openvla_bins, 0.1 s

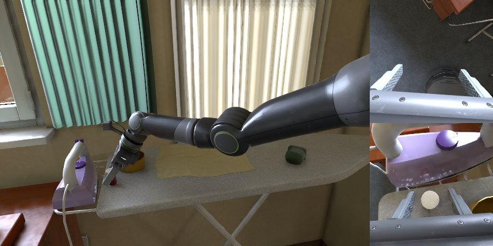R -241 167 784, -56 79 24, -9 -35 93, 64. L -348 340 405, 5 93 36, 57 -32 75, 110. Camera 1342, -5 -93 -36

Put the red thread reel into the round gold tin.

128 128 128 128 128 128 147 128 128 128 128 128 128 255
